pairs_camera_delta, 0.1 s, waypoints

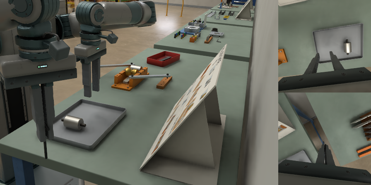R -192 84 574, -5 92 40, -83 18 -53, 4. L -163 -7 967, -5 91 40, -36 36 -86, 45. Base. Camera 467, 5 -92 -39

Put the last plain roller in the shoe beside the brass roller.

R: position x=+0 y=-1 z=+0 rotation rx=+0.0 ry=-0.2 rz=-0.1 grip=-4 | L: position x=-26 y=+28 z=-62 rotation rx=-0.6 ry=+0.7 rz=+0.3 | base forward=+0 left=+0 turn_left=+0.0
